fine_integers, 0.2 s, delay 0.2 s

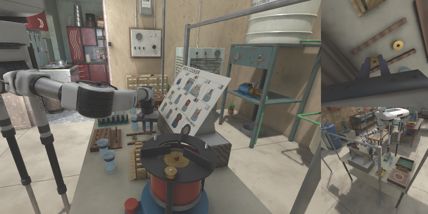R 626 324 34, 0 0 -100, -98 -20 0, 24. Base. Camera 885 -407 471, -24 91 -35, 97 26 2
62648,32408,3367,24358,-19831,11,2399,0,0,0

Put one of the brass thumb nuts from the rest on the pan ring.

63083,31665,4387,24520,-19613,6,0,-2,11,3
